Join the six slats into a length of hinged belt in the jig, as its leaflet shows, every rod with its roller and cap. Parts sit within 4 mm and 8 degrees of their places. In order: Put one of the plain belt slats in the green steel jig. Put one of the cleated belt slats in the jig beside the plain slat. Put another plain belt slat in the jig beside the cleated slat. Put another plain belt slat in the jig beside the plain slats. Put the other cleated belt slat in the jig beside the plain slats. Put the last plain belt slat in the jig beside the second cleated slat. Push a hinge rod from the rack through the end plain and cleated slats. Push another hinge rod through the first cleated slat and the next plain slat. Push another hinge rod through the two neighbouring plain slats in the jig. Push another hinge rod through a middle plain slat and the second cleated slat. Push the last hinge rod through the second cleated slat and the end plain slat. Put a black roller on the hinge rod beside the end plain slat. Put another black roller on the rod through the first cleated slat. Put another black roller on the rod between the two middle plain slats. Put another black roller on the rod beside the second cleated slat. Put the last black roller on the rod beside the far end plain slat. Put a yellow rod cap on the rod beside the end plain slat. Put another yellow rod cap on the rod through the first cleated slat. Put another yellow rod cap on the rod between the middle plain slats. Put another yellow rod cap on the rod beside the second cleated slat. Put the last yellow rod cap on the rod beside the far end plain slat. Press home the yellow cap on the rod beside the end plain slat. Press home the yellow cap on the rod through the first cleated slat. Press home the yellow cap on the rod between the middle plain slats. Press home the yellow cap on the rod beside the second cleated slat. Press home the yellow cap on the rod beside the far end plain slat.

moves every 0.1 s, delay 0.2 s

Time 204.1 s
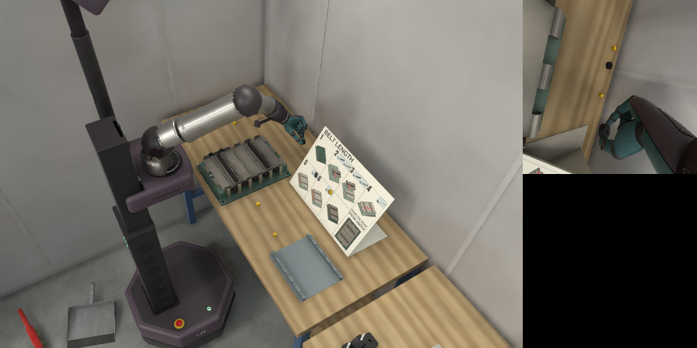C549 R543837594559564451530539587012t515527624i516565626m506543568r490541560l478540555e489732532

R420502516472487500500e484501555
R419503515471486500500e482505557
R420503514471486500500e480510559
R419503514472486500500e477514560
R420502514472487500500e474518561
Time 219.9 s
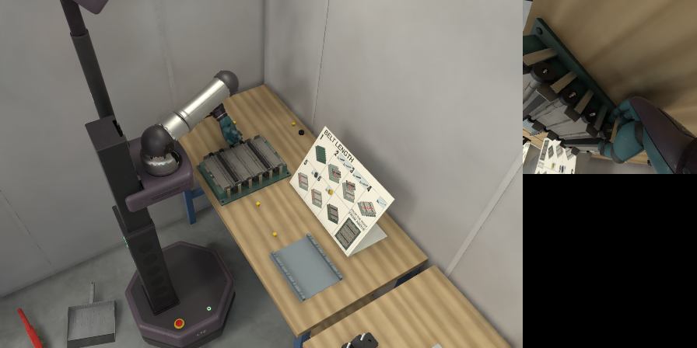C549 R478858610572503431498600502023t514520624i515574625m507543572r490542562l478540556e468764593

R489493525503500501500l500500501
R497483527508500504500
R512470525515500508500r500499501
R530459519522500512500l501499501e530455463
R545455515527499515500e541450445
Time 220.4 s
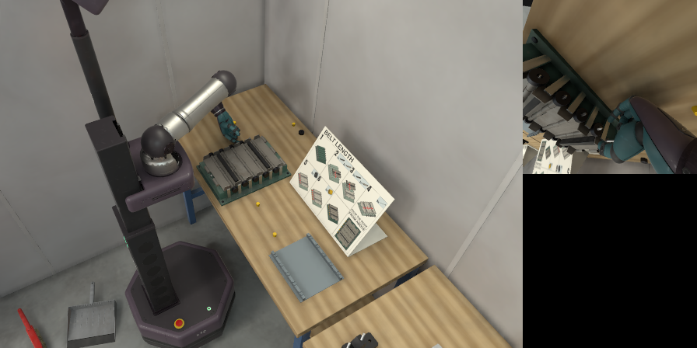C549 R476856618572506431497600505024t515520624i515574626m507544574r490541565l478540558e466765594

R556461513530499517500e544459436
R563471514531499517500e542472433
R567481514531500517500e540489433
R571488515531500517500
R573493514531500518500
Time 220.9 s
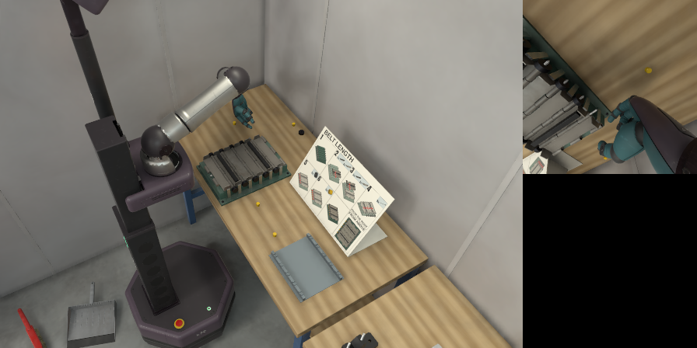C549 R493842625567544441477589540023t515520624i515574626m507544574r490540566l479539559e481747573

R574496514531499518500e532531444
R573501513532499517500e529544449
R570508512532500517500e524555457
R564518510530500516500e517564467
R556528508529500515500
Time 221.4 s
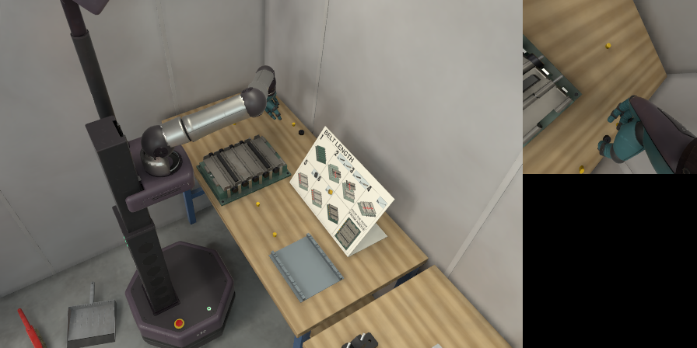C549 R522840633552580469458555572023t515520624i515574626m507544574r490540566l479539559e495754549

R546534506525500513500
R537535504522500512500
R527530503517500509500
R518522502512500506500
R511514500508500503500
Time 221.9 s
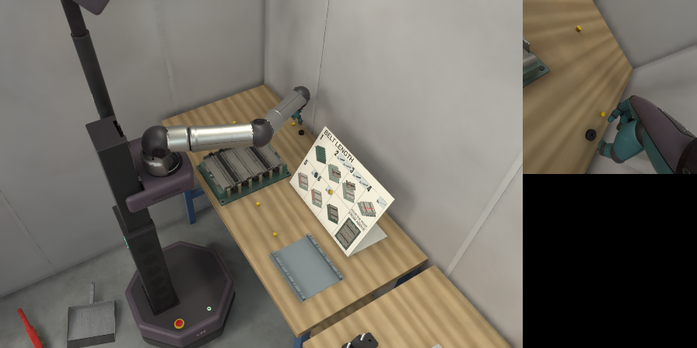C549 R544851638533594504451514586023t515520624i515574626m507544574r490540566l479539559e499780540

hold
R501503499502500501500
hold
hold
hold
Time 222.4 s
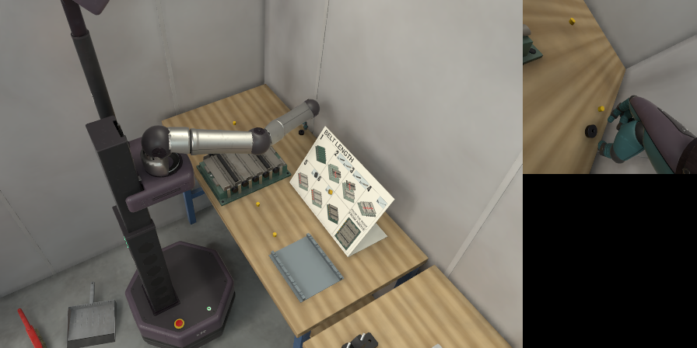C549 R550857639527595515450500587023t515520624i515574626m507544574r490540566l479539559e498789542

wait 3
R499502499
R499506499
R499514499
R499519499
R499522499
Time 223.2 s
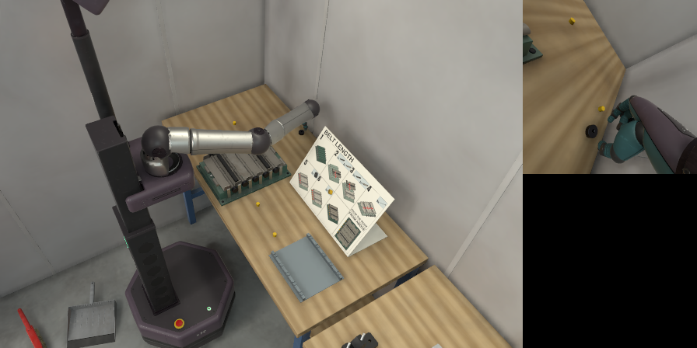C549 R550858639527595515450500587023t515520624i515574626m507544574r490540566l479539559e497790542

R500521499t500506500i500494500
R499517499t500510500
R499512499i500494500
R499506499t500504500i500493500
Rt500499500i500497499
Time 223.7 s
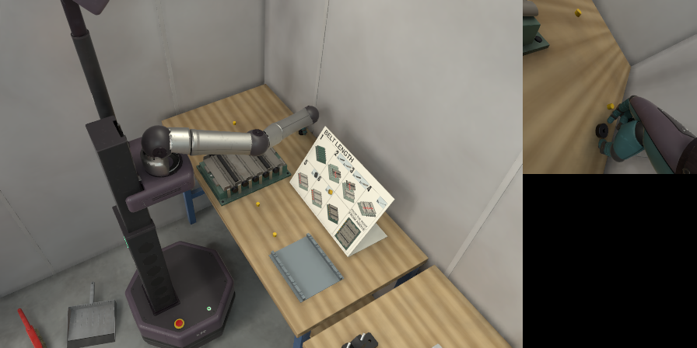C549 R550867639527595515450500587017t515525624i515570626m507544574r490540566l479539559e496795545

Rt500503499i501494498m500500498r500500498l500500499
Rm500500497r500500497l500500497
Rt501507498
Rt501506499m500500497r500500497
R499495499t501505499m500500497l501501498
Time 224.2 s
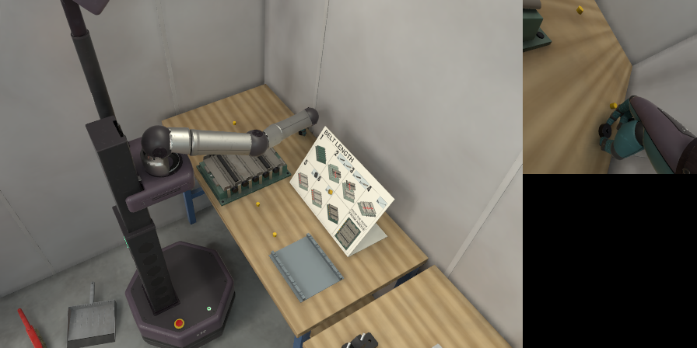C549 R550868639527595515450500587012t515527624i515566625m507544572r490540564l479539558e496796545

R499488499i500495499m500500497r500501498
R495475499497500498500e505486492
R488461499491500495500
R478450499483500490500
R468446496476500486500
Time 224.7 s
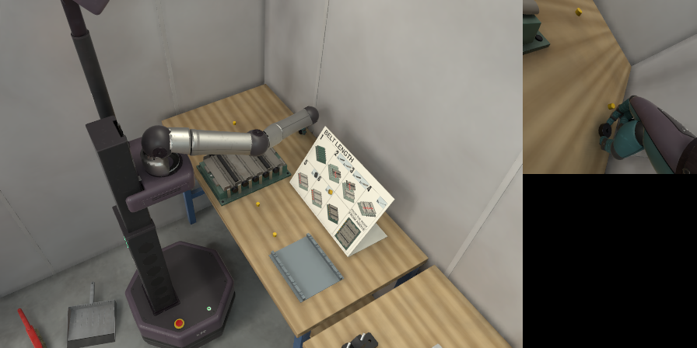C549 R549866639527595515450501587012t515528624i515566625m507544568r490541561l479540555e496794544

R459450494471500483500
R451458491468500482500e490426526
R445471489467500481500
R438483487467500481500
R434493486467500481500
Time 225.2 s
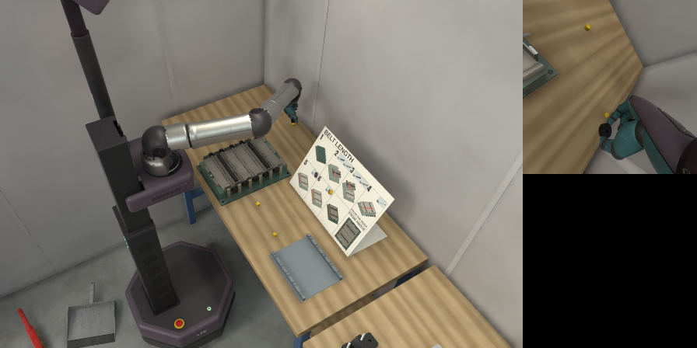C549 R537846637545588485454538580012t515528624i515566625m507544568r490541561l479540555e498766545

R430499485467500481500e467472557
R431505484467500481500e465488560
R433512484468500481500e463503563
R439521485469501482500e461519565
R446531487470501482500e460535563
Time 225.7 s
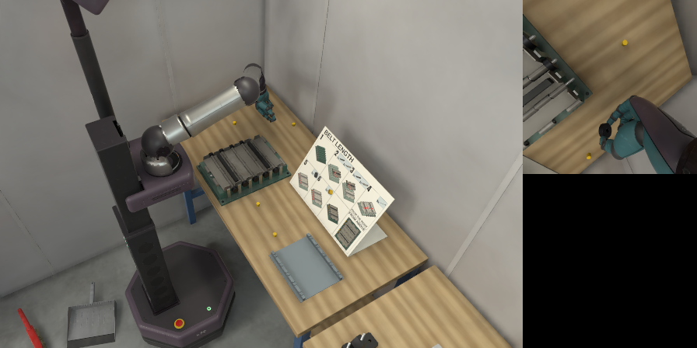C549 R511841630565557450470580552012t515528624i515566625m507544568r490541561l479540555e486749565

R455537489472500484500
R464539491475500486500
R473533492481500489500
R481525494486500492500
R488516495491500495500t500505499r500501499l500500499
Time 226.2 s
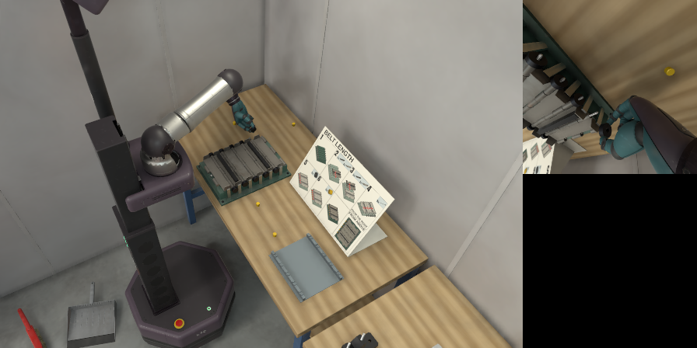C549 R491851625574515434493599513012t515528624i515566625m507544568r490541561l479540555e471761590

hold
R497503498
hold
hold
hold
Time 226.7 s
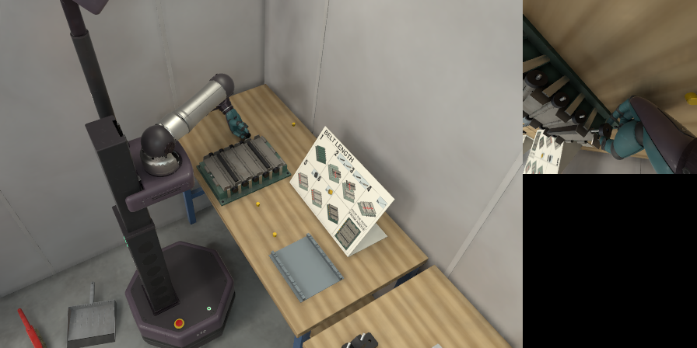C549 R486858623574500433500600500012t515528624i515566625m507544568r490542560l479540554e464771597

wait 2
R501499497
R502499495
R504499492501500500500
R504499491
R504499491
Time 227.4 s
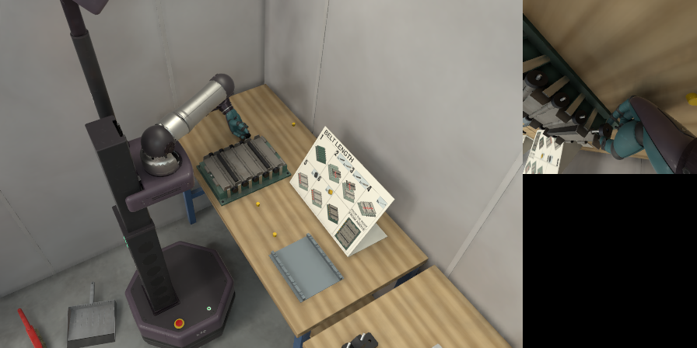C549 R486858623574500433500600500012t515528624i515566625m507544568r490542560l479540554e464771597

R503499493
R502499495
R501498496
R501498495
R503498494
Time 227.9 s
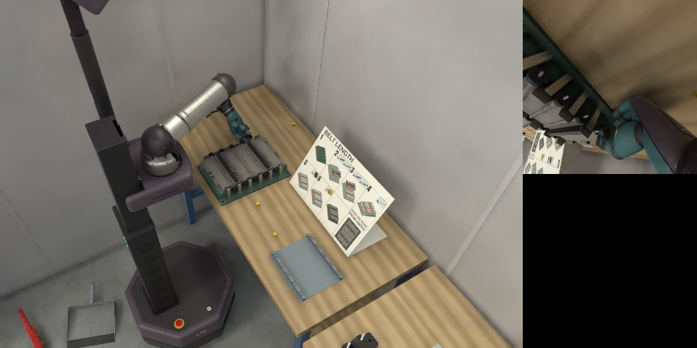C549 R487858620574500433500600501012t515528624i515566625m507544568r490542560l479540554e466769595

R504499491
R505500490e508499493
R505500490
R504500492
R503499494
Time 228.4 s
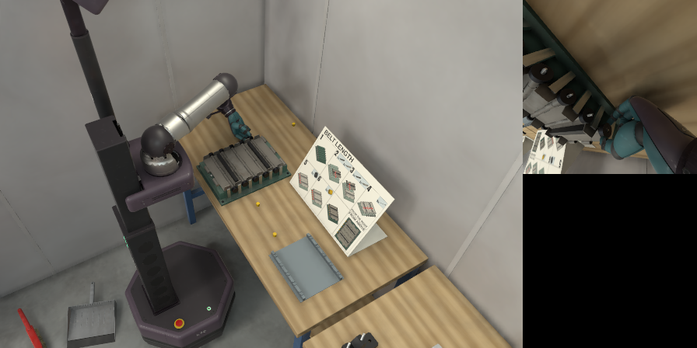C549 R489858618574500433500600501012t515528624i515566625m507544568r490542560l479540554e467768594

hold
R500499498
hold
hold
R500499499500501500500t499503500i500497500
R500499499500502500500t500501500i500499500
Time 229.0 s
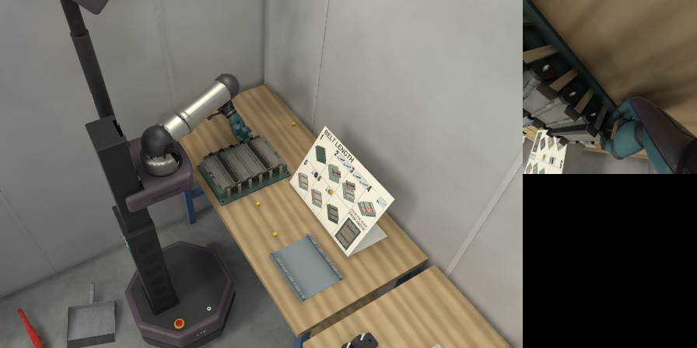C549 R490858616574500433500600501012t515528624i515566625m507544568r490542560l479540554e469768593

Rt500498500i500502500
Rt500495500i500504500
Rt500493500i500507500m500500502r500499502l500500501
Rt500494500i500505500r500498503l500500502
Rm500500505r500498503
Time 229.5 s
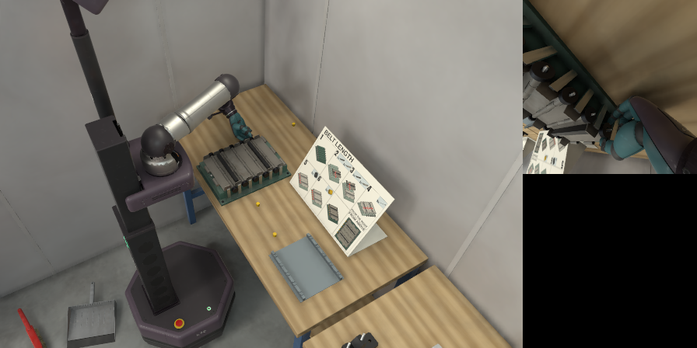C549 R490858616573500432500600500016t515525624i515570625m507544568r490542560l479540554e469768593

Rr500499503l500500502
R497499502m499500504
R493499509r500500502l500500502
R489495517501501501500t500512500i500488500r500500502l501499503
R485489523503503502500
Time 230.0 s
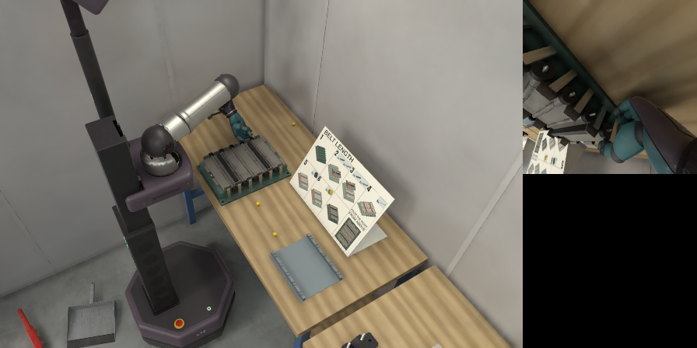C549 R489858617573500432500600500023t515520624i515574625m506543573r490540564l478540557e469768593

R486474519509507504500t500511500i500488500
R489455508516512507500t501510497i502489497m500500499r500501499l500500499e517462480
R495444490522517510500t500502500i500498500m500500501r500501500l500499500e534444458
R499445470526521512500t501509497i502489496m500500499r500501499l500500499e544437437
R501457452528523513500t499497501i499503501m500500501r500500501l500500501e546438420
